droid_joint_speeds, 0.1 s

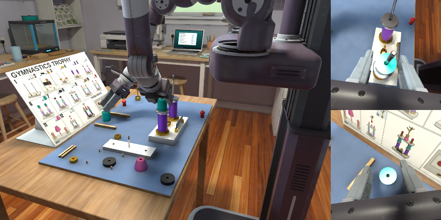R joints -9 76 15 72 129 32 19, 596 -13 77, 50 49 -71, 70 -71 0, 54. L joints 5 27 61 96 88 45 -5, 311 51 164, -1 -71 -71, -100 1 0, 48. Torso joints 808. Base. Camera 40 790 471, 30 -86 -40, -94 -33 0

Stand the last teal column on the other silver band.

[0.00, 0.00, 0.00, 0.00, 0.00, 0.00, 0.00, 0.43, 0.04, -0.02, -0.01, 0.03, -0.04, 0.00, 0.00, 0.48, 0.000, 0.000, 0.000, 0.00]
